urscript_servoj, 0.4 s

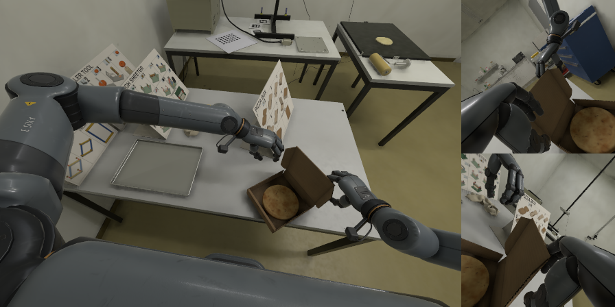R joints 70 106 -131 127 -66 -33 148, 403 -282 896, 33 8 -94, 91 24 34, 43, tips 17 17 124, 26 76 125, 6 77 125, -15 77 121. L joints 74 53 -87 111 111 -22 -37, 478 -62 937, 1 -30 -95, -2 95 -30, 34, tips 17 -23 123, 26 -73 125, 6 -73 124, -15 -72 120. Torso joints 697. Base. Camera 121 13 1442, 57 9 -82, 15 -99 0
servoj([1.2234, 1.8427, -2.2910, 2.2239, -1.1605, -0.5724, 2.5834]) # right
rq_move(141) # right
set_thumb([0.017, 0.017, 0.124]) # right
set_index([0.026, 0.076, 0.125]) # right
set_middle([0.006, 0.077, 0.125]) # right
set_ring([-0.015, 0.077, 0.121]) # right
servoj([1.2848, 0.9172, -1.5170, 1.9453, 1.9361, -0.3765, -0.6539]) # left
rq_move(165) # left
set_thumb([0.017, -0.023, 0.123]) # left
set_index([0.026, -0.073, 0.125]) # left
set_middle([0.006, -0.073, 0.124]) # left
set_ring([-0.015, -0.072, 0.120]) # left
set_torso([0.697])
set_base([0.000, 0.000, 0.0000])

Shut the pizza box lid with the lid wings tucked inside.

servoj([1.2204, 1.8485, -2.2853, 2.2294, -1.1562, -0.5697, 2.5759]) # right
servoj([1.3856, 0.9604, -1.7852, 2.0812, 1.3356, -0.1614, -0.0111]) # left
rq_move(163) # left
set_thumb([0.016, -0.021, 0.124]) # left
set_index([0.026, -0.072, 0.125]) # left
set_base([0.000, 0.000, -0.0007])
